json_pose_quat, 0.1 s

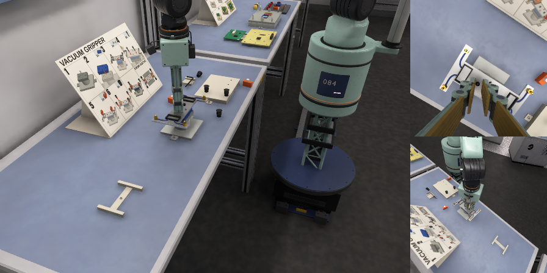R 764 -490 112, 0 0 -100, -90 -43 0, 16. Base. Camera 1628 -59 682, -75 -29 -59, -36 93 0
{"arm": {"position": [0.764, -0.490, 0.112], "rotation": [0.002, -0.845, 0.535, 0.000], "gripper": 0.016}, "base": [0.000, 0.000, 0.000]}

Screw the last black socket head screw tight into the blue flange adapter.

{"arm": {"position": [0.765, -0.489, 0.111], "rotation": [0.002, -0.916, 0.401, 0.001]}}
